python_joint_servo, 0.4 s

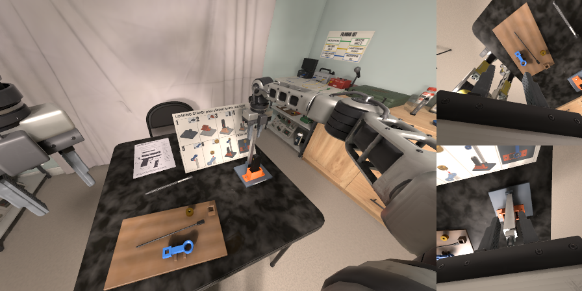R joints 85 43 -84 55 -95 90 10, 567 -375 922, 1 0 -100, 2 -100 0, 33. L joints 111 44 -82 120 -66 101 -66, 334 142 1089, 0 0 -100, 57 -82 0, 50. Torso joints 398. Base. Camera 121 -32 1284, 74 -29 -61, -36 -93 0
right.servo_j([1.479, 0.756, -1.461, 0.956, -1.652, 1.565, 0.179])
right.gripper.move(0.033)
left.servo_j([1.931, 0.769, -1.439, 2.089, -1.149, 1.764, -1.157])
left.gripper.move(0.050)
torso.move(0.398)
base.move(0.000, 0.000, 0.000)

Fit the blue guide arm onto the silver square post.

right.servo_j([1.510, 0.757, -1.457, 0.964, -1.651, 1.600, 0.181])
right.gripper.move(0.046)
left.servo_j([1.931, 0.771, -1.439, 2.091, -1.149, 1.763, -1.157])
